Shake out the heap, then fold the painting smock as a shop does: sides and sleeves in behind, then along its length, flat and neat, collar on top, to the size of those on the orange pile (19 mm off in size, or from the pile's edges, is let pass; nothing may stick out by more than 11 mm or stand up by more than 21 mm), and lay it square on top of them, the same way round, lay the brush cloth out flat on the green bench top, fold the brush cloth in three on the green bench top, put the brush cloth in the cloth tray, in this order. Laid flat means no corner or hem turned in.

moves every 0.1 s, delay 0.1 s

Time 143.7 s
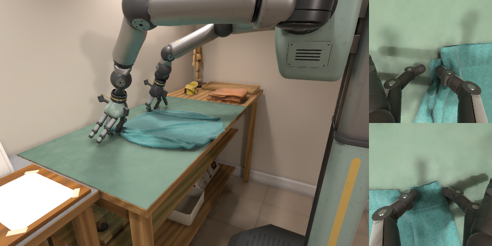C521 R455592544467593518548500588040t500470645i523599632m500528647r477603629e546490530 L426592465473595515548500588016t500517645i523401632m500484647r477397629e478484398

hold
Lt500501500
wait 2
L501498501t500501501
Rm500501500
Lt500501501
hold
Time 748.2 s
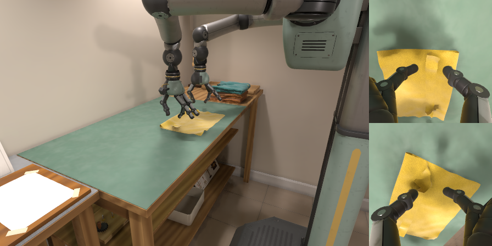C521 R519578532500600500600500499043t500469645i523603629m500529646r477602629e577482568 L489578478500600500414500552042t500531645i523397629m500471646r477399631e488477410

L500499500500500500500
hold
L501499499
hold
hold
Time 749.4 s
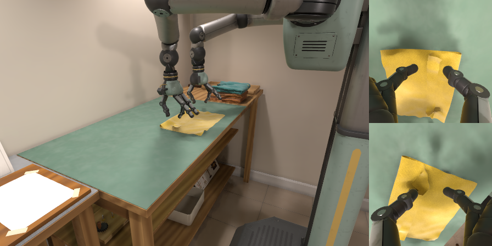C521 R520579533508600499600492495045t500468645i523603629m500530646r477602629e574480565 L488578478507600496414509551044t500532645i523397629m500470646r477399631e488476415

R501502508499507486500e474495473 L498503502493499488500e510503532
R501502508499507486500e473498470 L499503501493499488500e512503536
R502502508499507486500e473503467 L499503501493499489500
R501501507499507488500 L499502502494499490500e518509540
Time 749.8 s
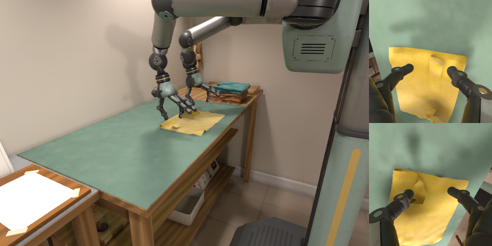C521 R520581537529595494594470484059t500461645i523603629m500538646r477602629e563477554 L487580479526595485417530547058t500539645i523397629m500463646r477399631e493477428

R502504503499504493500 L501505500497499493500
R502506500e492504488 L501505500
R503509498 L503509497
R502508498 L502508498
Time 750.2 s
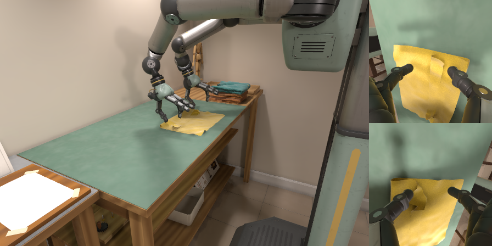C521 R520582539539591490589459479060t500461645i523603629m500538646r477602629e557479545 L487582480536591481420541544059t500539645i523397629m500462646r477399631e497480437

R502509498 L503509498
R502508499 L503507499
R503505498 L504504498
R504501497 L506500496
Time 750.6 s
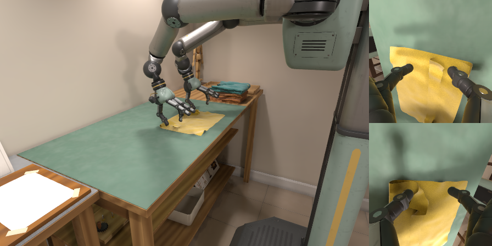C521 R521586539539591490589460479060t500461645i523603629m500538646r477602629e556481544 L487586480536591481420541544059t500539645i523397629m500462646r477399631e497482438

R505499496 L507499495
R505499496e499498498 L506499495
R504500496 L506500496
R504500496 L506500496
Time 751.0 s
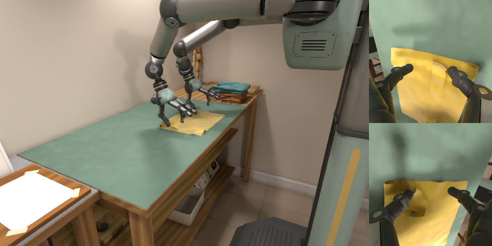C521 R522587537539592490589460479060t500461645i523603629m500538646r477602629e557480545 L489587478536591481420540544059t500539645i523397629m500462646r477399631e496481435

R505500496 L506500496
R504499497 L506499496
R504499496 L507499496
R505499496 L506499496
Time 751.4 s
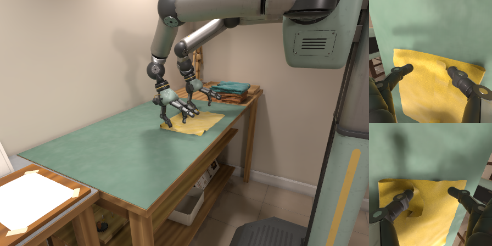C521 R523587536539592490589460479060t500461645i523603629m500538646r477602629e557480546 L491587477536591481420541544059t500539645i523397629m500462646r477399631e495481433

L504499497
hold
hold
hold
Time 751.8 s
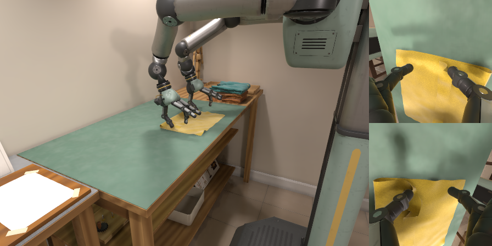C521 R524587535539592490589460479060t500461645i523603629m500538646r477602629e558480547 L493587476536591481420540544059t500539645i523397629m500462646r477399631e494481431

hold
R501496500 L503499498
R501492500 L505499497
R501491500 L506499496
R500491500 L506499496
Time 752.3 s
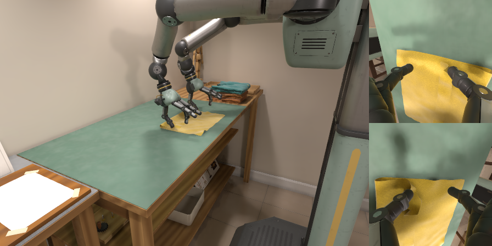C521 R524586535539591490589460479060t500461645i523603629m500538646r477602629e558479547 L494587476536591481420541544059t500539645i523397629m500462646r477399631e494481431

R500491500 L506498497
R500491501 L506498497
R501492501e498493495 L506499497
R501493500 L507500496
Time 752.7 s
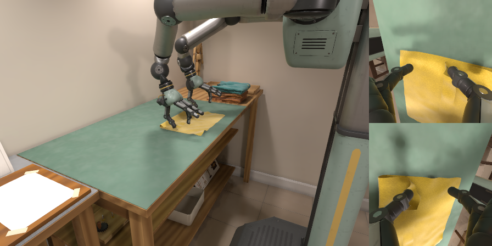C521 R523582536539592490589460479060t500461645i523603629m500538646r477602629e558477548 L496586474536591481420541544059t500539645i523397629m500462646r477399631e493480428

R497495499500497502500 L507500495
R494499497501494504500 L506499495
R493500497501493504500 L505499496
R493500497500493504500 L505499496
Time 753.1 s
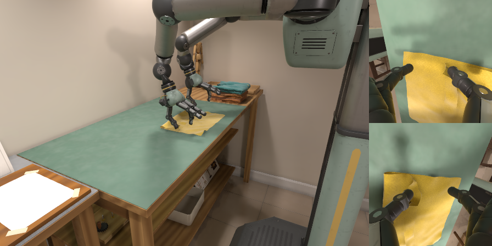C521 R522581536537592492590462482060t500461645i523603629m500538646r477602629e558474547 L498587473536591481420541544059t500539645i523397629m500462646r477399631e492480426

R493499497500493505500 L505499496
R493499496501493505500 L506499496
R493499496501492505500 L506499496
R494500496501493504500 L505499496
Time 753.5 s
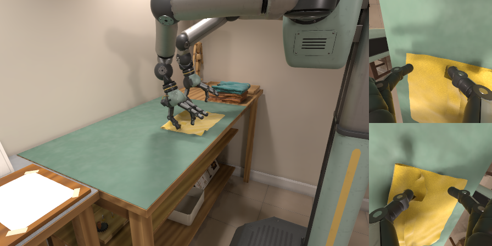C521 R518581535531595497595469493060t500461645i523603629m500538646r477602629e558472547 L500587472536591481420540544059t500539645i523397629m500462646r477399631e491480424

R494502497500496503500 L505499496
R494503496 L505499496
R494504495 L505499496
R494503494 L504499496
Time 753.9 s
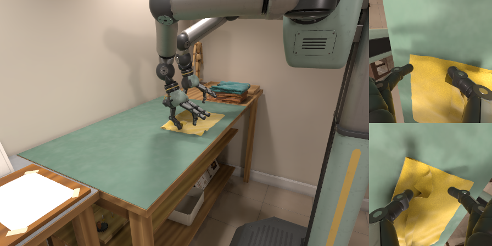C521 R514582533527596499596473499060t500461645i523603629m500538646r477602629e557472545 L502586470536591481420540544059t500539645i523397629m500462646r477399631e491480422

R497501496 L503500497
hold
L502499500
hold
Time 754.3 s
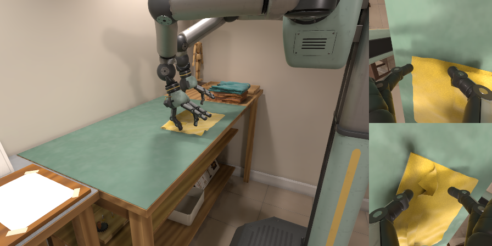C521 R512583532527596499596473499060t500461645i523603629m500538646r477602629e555473543 L503587469536591481420541544059t500539645i523397629m500462646r477399631e490480421

hold
hold
hold
L500500500
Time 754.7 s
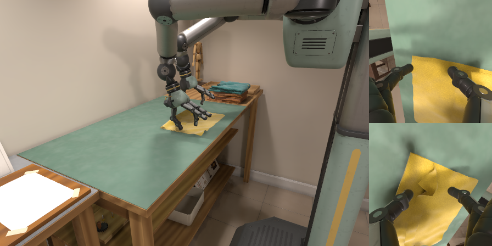C521 R512583532527596499596473499060t500461645i523603629m500538646r477602629e555473543 L503587469536591481420541544059t500539645i523397629m500462646r477399631e490480421

hold
hold
hold
R502498498498495503500 L501494499
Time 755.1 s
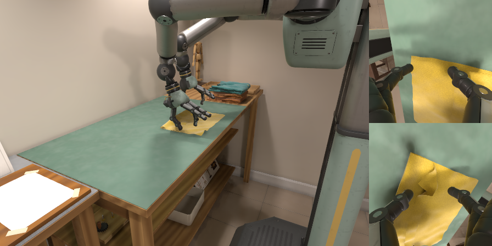C521 R512583532527596499596473499060t500461645i523603629m500538646r477602629e555473543 L503587469536591481420541544059t500539645i523397629m500462646r477399631e490480421

R503496497496490506500 L501489500
R504494497495488508500 L502486500
R505493497495487508500 L501486500
R505493496495488507500 L500487500
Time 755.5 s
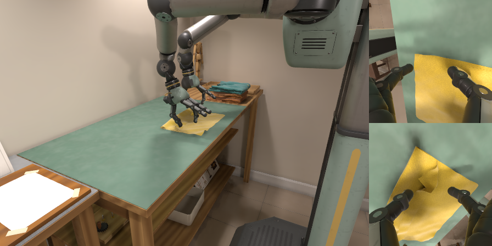C521 R513582531519598497597482515060t500461645i523603629m500538646r477602629e559470548 L503582469536591481420540544059t500539645i523397629m500462646r477399631e490478420

R504494496495489507500 L500489500
R503497497496493504500 L500493499
L501497499
hold
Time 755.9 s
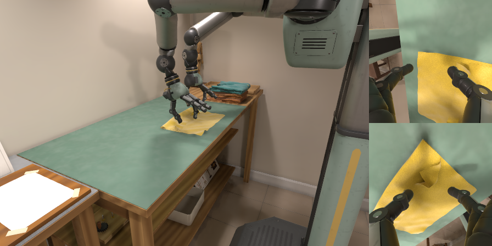C521 R514580529512599493595491529060t500461645i523603629m500538646r477602629e565467555 L502579469536591481420540544059t500539645i523397629m500462646r477399631e490476420

hold
R502499499501497501500t500503500m500497500 L500499502502507502500t500496500m500503500r500498498
R502498499501493502500t500505500m500495500 L499498505505514504500t500495500m500505500
R502497499501492503500 L499497507507516505500t500495500
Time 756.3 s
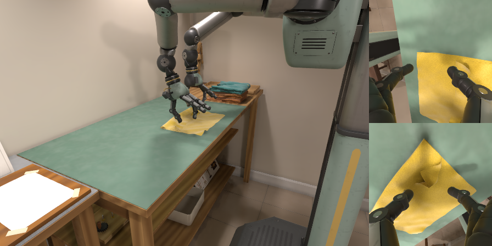C521 R514580529511599494594491532058t500461645i523603629m500537646r477602629e565467555 L502579470532593480423538551057t500538645i523397629m500463646r477400631e490475420

R502497498501492503500t500505500m500495500 L499498506507516505500t500495500m500505500
R502498497500492503500t500505500m500495500 L498498506506516505500t500495500m500505500
R501498497500492503500t500501500m500499500 L497497506506516505500t500497500
R501498498501492502500t500507499i500498502m500489498r500498502 L498497507507516505500t500489498i500504504m500516497r500500499
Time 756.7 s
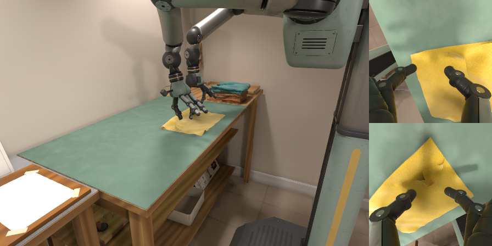C521 R514579528508600496590495543047t500467645i523603629m500531646r477602629e566465556 L501578473521596483436527572046t500533645i523397629m500469646r477400632e490471421

R502497498501492502500t500501500i500501500m500499500r500501500 L498498506507515505500t500498500i500500501m500501500r500497497
R502497497501492503500t500504499i500500501m500494499r500500501 L498499505507515505500t500493498i500502502m500509498r500498498
R502498498501492503500t500500501i500500499m500503501r500501499e502501502 L498498504507516505500t500503501i500499499m500494502r500496496e501491499
R502498498501492502500 L498498505506516505500m500495501
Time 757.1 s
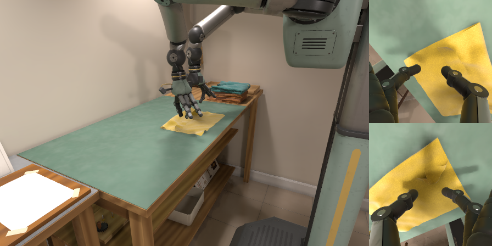C521 R514578528504600498584498554039t500470644i523602630m500526646r477602630e566463556 L499578476510599490454514588033t500527644i523399631m500477645r477402633e490468420

R501498498501492502500i500501499e502504503 L498498506506515505500
R501497498501492503500 L498499505507516505500
R502498498500492503500 L498499504506516504500t500501500
R501498498500491502500 L498499504504516503500r500496496
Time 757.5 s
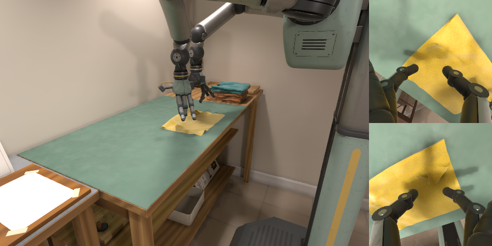C521 R514578527500600500577500564042t500469645i523603629m500529646r477603629e568464557 L497578479502600498476503597041t500530645i523400631m500471646r477402634e490465419

R501499498500491500500t500500499 L499499503502516501500
R501500499500491500500 L499500503500517500500
R501500499500491500500 L499500503500517500500
R501500499500491500500 L500500503500517500500
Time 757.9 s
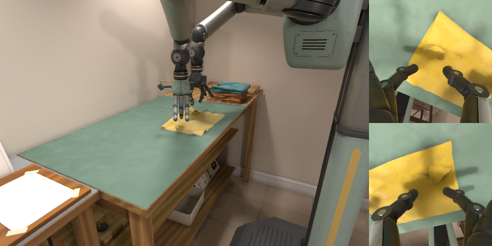C521 R514578527500600499567501574042t500469645i523603629m500529646r477603629e568463557 L496578480500600500502500600042t500531645i523400631m500471646r477403634e491463419

R501500499500491500500 L500499502500517500500r500496497
R501500498500490500500 L500500502500517500500
R501499498500490500500 L500500503500517500500
R502499498500491500500 L499500503500516500500r500496496
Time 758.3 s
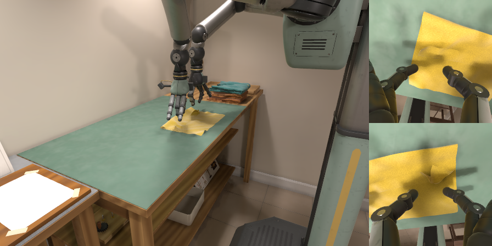C521 R514578526500600499555501584042t500469645i523603629m500529646r477603629e567462557 L496578482500600500528500596042t500531645i523400631m500471646r477401632e492462421

R502500498500491500500 L499499503500516500500
R501500498500491501500 L500499502500517501500r500496497
R501500499500491501500 L500500502501516501500
Re498504500 L500500501501510500500
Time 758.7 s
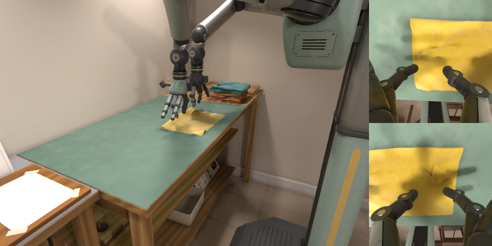C521 R514578526500600499543501590042t500469645i523603629m500529646r477603629e567461556 L495578483499600500552501586042t500531645i523400631m500471646r477399631e493460424

R501499499 L500499500r500499499e499503501
R500499499500500500500
hold
R501499500t500501500m500499500 L501499499500499500500
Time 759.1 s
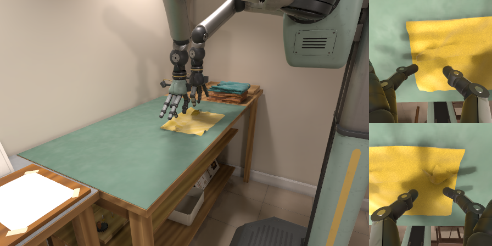C521 R514578525500600499540501592042t500469645i523603629m500529646r477603629e567462556 L495578483500600500556500583042t500531645i523400631m500471646r477397629e493460424

R501503500t500504500m500495500 L500505500500495500500
R500507501 L499510501500492500500
R498508501t500504500m500495500 L499512502500491500500
R498508501t500504500m500495500 L499513503500490500500
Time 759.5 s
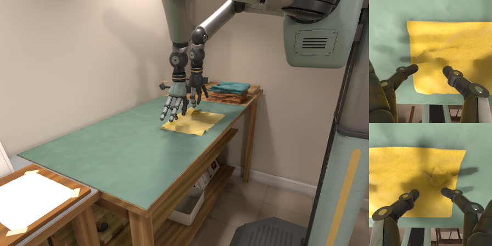C521 R514580526500600499540501592035t500472645i523603629m500525646r477603629e567463556 L494581484500600500549500587042t500531645i523400631m500471646r477398629e492463424

R499508501t500504500 L498513503500490500500
R500507501t500500501m500499500 L498512502500491500500
R501507501t500505499i500498502m500492498r500498502 L499510500500494501500
R501507500t500501500i500500501m500499500r500500499e499512501 L500508499
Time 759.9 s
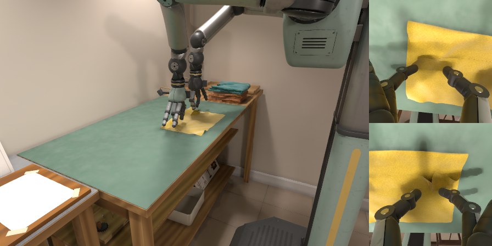C521 R513584527500600499540501592029t500475645i523603629m500521646r477603629e566465556 L493587485500600500536500593042t500531645i523400631m500471646r477398629e492468426

R501508499t500502500m500498500r500499500 L500506499
R501508500m500503501r500501499e499514501 L501506499
R501507500 L502506499
R501506499i500501499 L502505500
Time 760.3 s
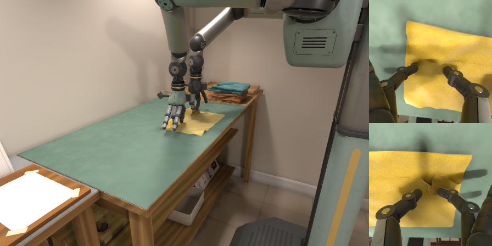C521 R513588527500600499540501592025t500477645i523602630m500519646r477602629e566470556 L493590485499600500536500593042t500531645i523400631m500471646r477398629e492471427

R501504499i500502498 L501503500
hold
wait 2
Rt500501500i500502498m500499500 L501499501t500498500m500501500
Rt500505500m500495500 L502500502t500495500m500505500
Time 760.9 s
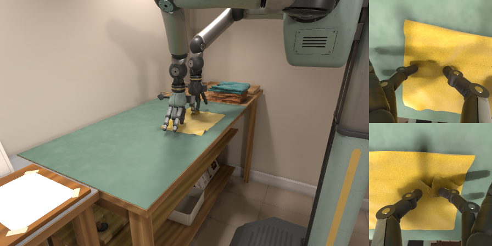C521 R513590527500600499540501592026t500477645i523601631m500521646r477603629e565472556 L493592485499600500536500593042t500531645i523400631m500471646r477398629e493472428

L502500503
Rm500495500 L502499503t500495500
Rt500505500m500495500 L502500502t500495500m500504500
Rm500495500 L502500502t500495500m500504500
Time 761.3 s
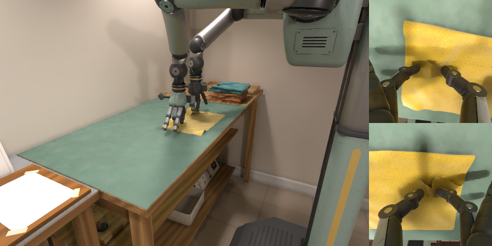C521 R513590527500600499540501592018t500481645i523600631m500516647r477603629e565472556 L494592486499600500536500593034t500526645i523400631m500475646r477398629e493472429

Rt500504500m500495500 L502500502t500495500m500504500
Rt500505500m500495500 L502500502t500495500m500504500
R501500500m500495500 L502500502t500495500m500504500
Rt500504500m500495500 L502500501t500495500m500504500
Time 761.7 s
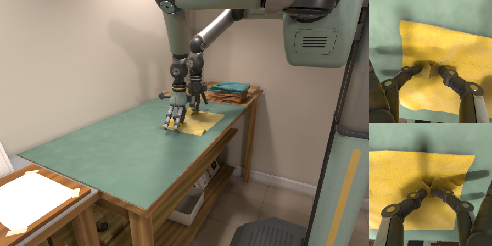C521 R513590527500600499540501592008t500485645i523600631m500511647r477603629e565472556 L494592488499600500536500593025t500521645i523400631m500479646r477398629e493472430

Rt500505500m500495500 L502500501t500495500m500504500
Rm500495500 L502500502t500495500m500504500
Rt500505500m500494500 Lt500495500m500505500
Rt500506500m500493499 Lt500495500
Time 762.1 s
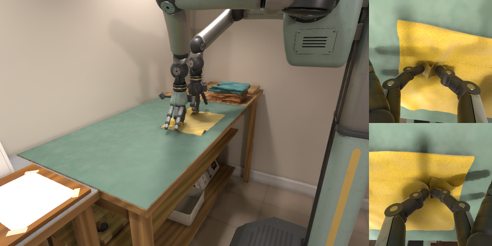C521 R513590527500600499540501592000t500489645i523600631m500507647r477603629e565472556 L495592489499600500536500593016t500516645i523399631m500483646r477398629e494473431

Lt500495500m500505500
Rt500513494i500501499m500479489r500497502 Lt500495500m500505500
Rt500524486i500498502m500463476r500494505 Lt500495500m500505500
Rt500532479i500495504m500453463r500494505 Lt500495500m500505500
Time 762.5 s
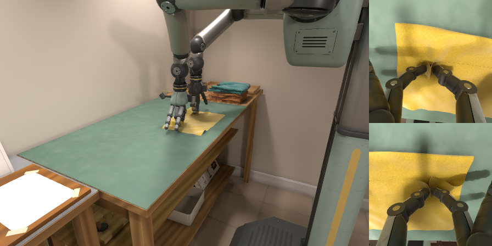C521 R513590527500600499540501592000t500490647i523600631m500507649r477603629e565472556 L495592489499600500536500593008t500512645i523399631m500486647r477398629e494473431

Ri500493505r500494505 Lt500495500m500505500
Ri500493505r500494505 Lt500494500m500506500
Ri500493505r500493505 Lt500499499m500507499
Ri500493504r500493504 Lt500492497m500511496
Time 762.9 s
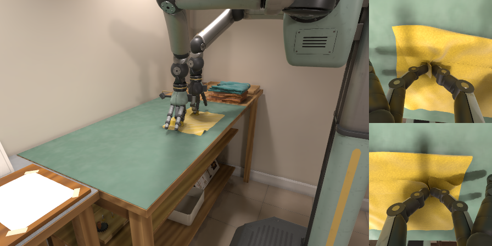C521 R513590527500600499540501592000t500490646i523593637m500506648r477595635e565472556 L495591489499600500536500593002t500509646i523399631m500489648r477398629e494472431

Ri500493504r500493504 Lt500480490i500501500m500527485r500504504
Ri500494503r500493504 Lt500470482i500504503m500540472r500506505
Ri500494503r500493504 Lt500468479i500506505m500543467r500506505
Ri500494503r500493504 Li500505504r500506505
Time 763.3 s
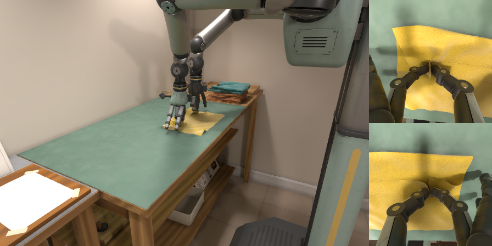C521 R513590527500600499540501592000t500490646i523585642m500506648r477587640e565472556 L495591489499600500536500593000t500509646i523403634m500491647r477400632e494472431

Ri500494503r500493503 Lt500469480i500504503m500543468r500506505
Lr500507505
Li500503502
hold
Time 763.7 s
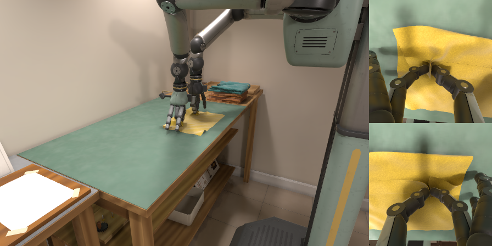C521 R513590527500600499540501592000t500490646i523579645m500506648r477578645e565472556 L495591489499600500536500593000t500508646i523409638m500491647r477407637e494472431

R501498499 L501500499r500504503
R502495499501501501500 L501497499501502500500i500501501r500505503
R503493498501502502500 L501493498501503501500i500502501r500504502
R504492498501502502500 L502491497501504502500i500501501r500501500
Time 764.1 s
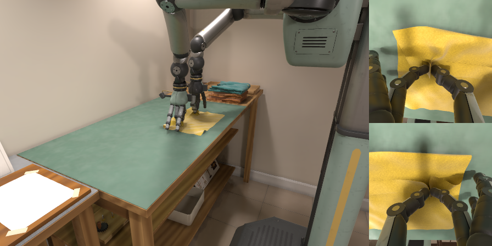C521 R514589527499600500541500591000t500490646i523578645m500506648r477578645e566471557 L495591489499600501537500593000t500508646i523410640m500491647r477414642e494472430

R505492498501502501500 L502490498501504502500r500501500
R505492499501502501500 L501490498501503502500r500503502
R504493499501503502500 L500490498501503502500r500505502
R503493498 L501489498500504502500r500504502
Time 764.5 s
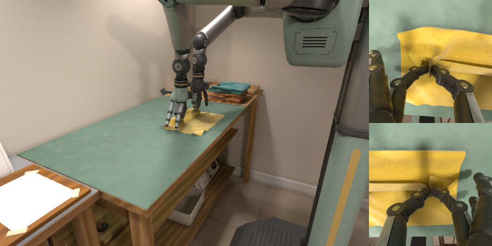C521 R515585526496600502544500590000t500490646i523578645m500506648r477578645e567469558 L495587488496600502542500591000t500508646i523413641m500491647r477416643e493468428

R503492498500502501500 L501489498500504501500
R504492498501503502500 L502490497501504501500r500503501
R504494498 L502492497501503502500
R502496498 L501495498
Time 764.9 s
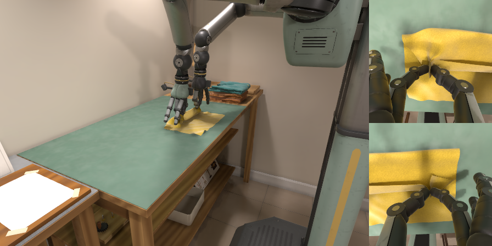C521 R516582526494600503547500588000t500490646i523578645m500506648r477578645e569467560 L495582487494600503548500588000t500508646i523413641m500491647r477421645e493465427

R501498499
hold
hold
hold
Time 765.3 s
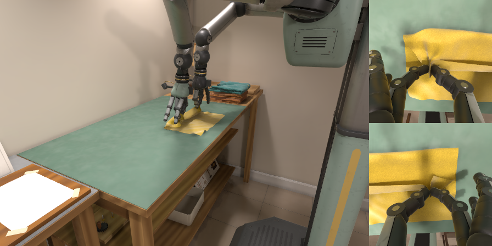C521 R516582526494600503548500588000t500490646i523578645m500506648r477578645e569467560 L495582487493600503548500588000t500508646i523413641m500491647r477422645e493464426

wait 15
R499500499 L500503498
R497500498 L499507496
R497500497 L498509496
R497500498 L498509497
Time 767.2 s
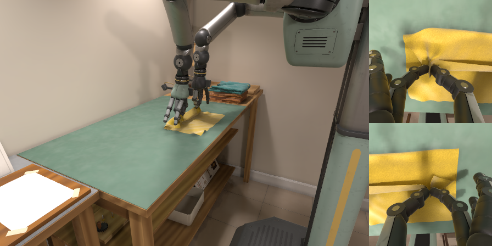C521 R516582525494600503548500588000t500490646i523578645m500506648r477578645e569467559 L495583487493600503548500588000t500508646i523413641m500491647r477422645e493465426

R497500498 L498508497
R497499498 L499508497e498511498
R498499499 L498508496
R498500499 L498508496e498513496
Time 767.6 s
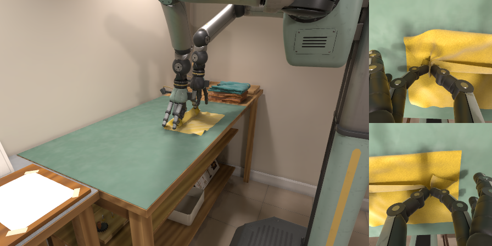C521 R514582525494600503547500588000t500490646i523578645m500506648r477578645e567467558 L493587485493600503548500588000t500508646i523413641m500491647r477422645e492468426

R499500499 L498504498
L500501498
hold
hold
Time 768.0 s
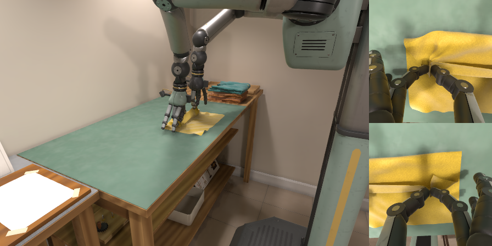C521 R513582524494600503547500588000t500490646i523578645m500506648r477578645e567468558 L492590485494600504548500588000t500508646i523413641m500491647r477422645e491471424

hold
Li500498499m500542469
L500499498t500480488i500496497m500531480r500494497
L500499497t500501496i500489492m500505494r500483491
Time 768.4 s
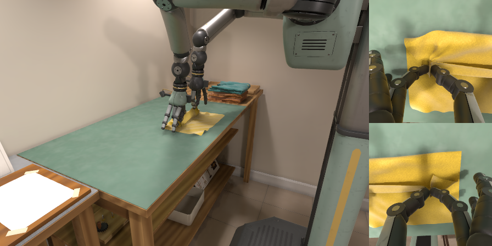C521 R513583524494600503547500588000t500490646i523578645m500506648r477578645e567468558 L493590485493600504548500588000t500508646i523412641m500491647r477422645e491471424

L499499497t500517499i500491493m500485499r500482489
L499499497t500520500i500492494m500481500r500485490
L500499497t500520500i500493494m500480502
Lt500510500i500494495m500491501r500494495
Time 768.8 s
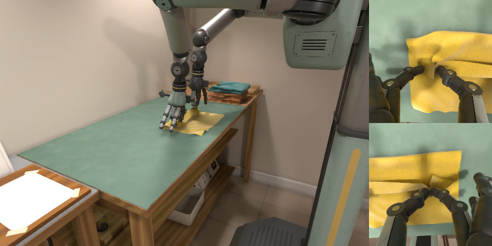C521 R513582525494600503547500588000t500490646i523578645m500506648r477578645e567468558 L492590483493600503548500588026t500522645i523402634m500479646r477406636e491471423

Lt500503500r500495496
R500497500 L501495500r500495496
R499495502 L501490500
R499494503 L501488499r500496496
